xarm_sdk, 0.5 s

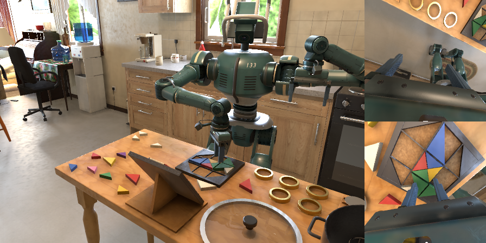R 429 35 56, 0 0 -100, -77 -63 0, 40. L 255 319 282, 0 0 -100, 0 -100 0, 110. Base. Camera 1368 364 590, -82 -44 -36, -46 89 -1
right.set_servo_cartesian([428.9, 35.0, 55.6, -179.9, 0.1, -50.6])
right.set_gripper_position(308)
left.set_servo_cartesian([254.6, 318.5, 282.2, 180.0, -0.1, 0.0])
left.set_gripper_position(850)
base.move(0.0, 0.0, 0.0)

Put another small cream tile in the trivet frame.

right.set_servo_cartesian([417.1, -52.5, 57.5, -180.1, -0.1, -30.9])
left.set_servo_cartesian([254.6, 318.4, 282.2, 180.0, 0.0, 0.1])
base.move(-0.1, -0.1, 0.0)
